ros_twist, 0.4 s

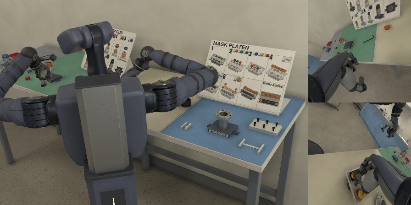R 472 -134 72, 0 0 -100, 9 100 0, 2, tips 18 34 106, 18 59 107, 6 43 69, -10 40 62, -21 39 56. L 600 269 122, 0 0 -100, -98 17 0, 26, tips 16 -18 107, 16 -76 108, 6 -43 74, -10 -40 66, -21 -39 59. Base. Camera -1040 -26 785, 88 -13 -45, -18 -98 -5

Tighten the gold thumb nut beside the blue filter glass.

right_twist: {linear: {x: -0.006, y: 0.009, z: -0.004}, angular: {x: -0.02, y: 0.02, z: 0.00}}
right_gripper: {position: 0.022}
right_thumb: {thumb_x: -0.001, thumb_y: -0.011, thumb_z: -0.002}
right_index: {index_x: -0.004, index_y: 0.008, index_z: -0.002}
right_middle: {middle_x: 0.001, middle_y: 0.003, middle_z: 0.006}
right_ring: {ring_x: -0.002, ring_y: 0.002, ring_z: 0.003}
right_little: {little_x: 0.000, little_y: 0.000, little_z: 0.003}
left_twist: {linear: {x: 0.000, y: -0.001, z: 0.001}, angular: {x: 0.00, y: 0.00, z: 0.00}}
left_gripper: {position: 0.027}
left_thumb: {thumb_x: 0.000, thumb_y: 0.000, thumb_z: 0.000}
left_index: {index_x: 0.000, index_y: 0.000, index_z: 0.000}
left_middle: {middle_x: 0.000, middle_y: 0.000, middle_z: 0.000}
left_ring: {ring_x: 0.000, ring_y: 0.000, ring_z: 0.000}
left_little: {little_x: 0.000, little_y: 0.000, little_z: 0.000}
cmd_vel: {linear: {x: 0.000, y: 0.000}, angular: {z: 0.000}}
